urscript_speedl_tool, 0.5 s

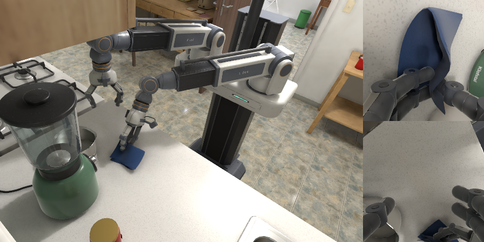R -225 561 719, -1 100 0, 92 1 40, 69, tips 0 -43 146, 12 42 146, -12 42 147. L -130 660 593, -27 81 -53, -31 -59 -75, 0, tips 0 20 143, 12 5 145, -12 7 143. Camera 688, 8 65 76, 99 -12 0

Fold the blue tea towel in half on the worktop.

speedl(in_tool([0.000, 0.000, 0.000, 0.00, 0.00, 0.00]), a=5) # right
rq_move(117) # right
set_thumb([0.000, 0.000, 0.000]) # right
set_index([0.000, 0.000, 0.000]) # right
set_middle([0.000, 0.000, 0.000]) # right
speedl(in_tool([0.001, -0.003, 0.002, 0.05, 0.01, 0.07]), a=5) # left
rq_move(255) # left
set_thumb([0.000, 0.000, 0.000]) # left
set_index([0.000, 0.000, 0.000]) # left
set_middle([0.000, 0.000, 0.000]) # left
